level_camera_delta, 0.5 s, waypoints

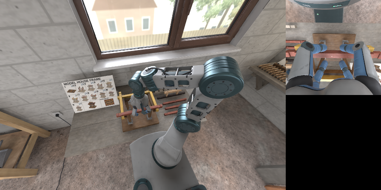R -18 563 322, 1 100 1, -86 0 51, 61, tips 0 -40 157, 40 0 157, 0 40 157, -40 0 157. Base. Head -14 52. Camera 828, 0 78 62, 100 0 0

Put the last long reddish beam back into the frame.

R561455522500500500499t500500500i501500500m500500500r500500500 B500500500 E500500
